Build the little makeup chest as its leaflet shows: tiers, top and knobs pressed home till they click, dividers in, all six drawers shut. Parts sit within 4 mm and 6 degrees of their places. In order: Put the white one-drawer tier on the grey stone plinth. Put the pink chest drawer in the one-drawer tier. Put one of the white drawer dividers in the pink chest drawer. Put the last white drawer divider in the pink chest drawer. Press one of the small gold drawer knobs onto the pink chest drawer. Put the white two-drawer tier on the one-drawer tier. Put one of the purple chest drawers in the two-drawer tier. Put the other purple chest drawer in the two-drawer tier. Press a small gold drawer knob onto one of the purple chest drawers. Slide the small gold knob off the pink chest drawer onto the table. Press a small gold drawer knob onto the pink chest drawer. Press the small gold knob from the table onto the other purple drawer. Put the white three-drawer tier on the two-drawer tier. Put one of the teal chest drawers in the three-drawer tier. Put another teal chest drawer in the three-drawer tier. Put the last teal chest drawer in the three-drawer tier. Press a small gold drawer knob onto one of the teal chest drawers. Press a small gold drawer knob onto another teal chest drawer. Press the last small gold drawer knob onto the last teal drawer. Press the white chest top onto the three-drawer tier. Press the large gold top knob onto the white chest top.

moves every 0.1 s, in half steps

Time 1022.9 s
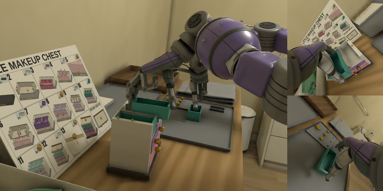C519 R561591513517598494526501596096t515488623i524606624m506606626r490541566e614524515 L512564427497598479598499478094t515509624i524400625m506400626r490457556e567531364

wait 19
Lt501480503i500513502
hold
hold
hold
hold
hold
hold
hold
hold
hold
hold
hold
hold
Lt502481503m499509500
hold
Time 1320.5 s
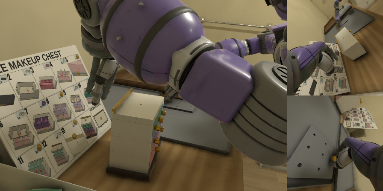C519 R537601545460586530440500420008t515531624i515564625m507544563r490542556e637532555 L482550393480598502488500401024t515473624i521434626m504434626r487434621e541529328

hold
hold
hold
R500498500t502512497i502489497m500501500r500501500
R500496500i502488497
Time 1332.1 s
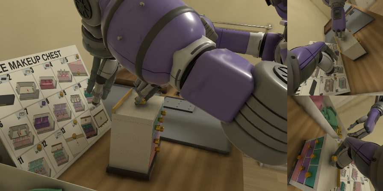C519 R506563428459586530441499420008t514531624i515563625m507545563r490543556e549527508 L483550393480598502488500401024t515473624i521434626m504434626r487434621e541529328

R500522502
hold
hold
R498520501
R500518502
R500516502
R500514502
hold
R500512502
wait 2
R500508500t503521493i503480493
R500506500t503519494i503481494
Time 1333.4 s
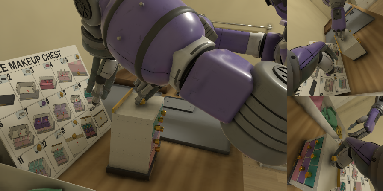C519 R506563428459586530441499419008t514531624i515563625m507545563r490543556e549527508 L482550393480598502488500401024t515473624i521434626m504434626r487434621e541529328

R500504500t503518494i503482494
R500502500t502517494i503483494
Rt502515495i503485495
hold
hold
R502502500
R502500500
R500500500
R500498500
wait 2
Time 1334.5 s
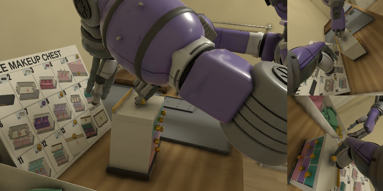C519 R506563428460587530441500419008t515531624i516564625m507545563r490543556e549527508 L482550393480598502488500401024t515473624i521434626m504434626r487434621e541529328

hold
R500498500
hold
hold
hold
R500496500t500515495
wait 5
R502496500
R502494500
hold
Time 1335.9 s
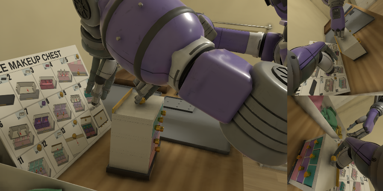C519 R506562428459586530441500419008t514531624i516564625m507545563r490543556e549527508 L482550393480598502488500401024t515473624i521434626m504434626r487434621e541529328

hold
hold
hold
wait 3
R500498500t502514496i501486495
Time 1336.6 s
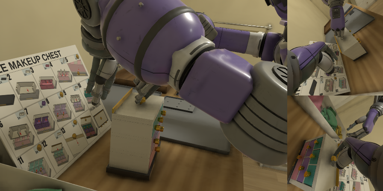C519 R506562428460587530441500419008t514531624i516564625m507545563r490543556e549526508 L482550393480598502488500401024t515473624i521434626m504434626r487434621e541529328

R500496500
R500494500t502513496i501487496
R500494500
R500494500t502513497
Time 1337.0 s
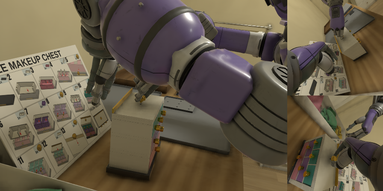C519 R506561428460587530441500419008t514531624i515564625m507545563r490543556e549526508 L482550393480598502488500401024t515473624i521434626m504434626r487434621e541529328

R500496498
hold
hold
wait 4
R500502500
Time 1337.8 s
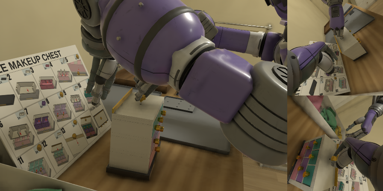C519 R506560428460587530441500419008t514531624i515564625m507545563r490543556e549525508 L482550393480598502488500401024t515473624i521434626m504434626r487434621e541529328

R500504500
R500504500
R500504500
hold
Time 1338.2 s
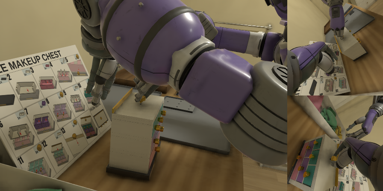C519 R506561428460587530441500419008t514531624i515564625m507545563r490543556e549526508 L482550393480598502488500401024t515473624i521434626m504434626r487434621e541529328

R500502500
hold
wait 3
R502502500
hold
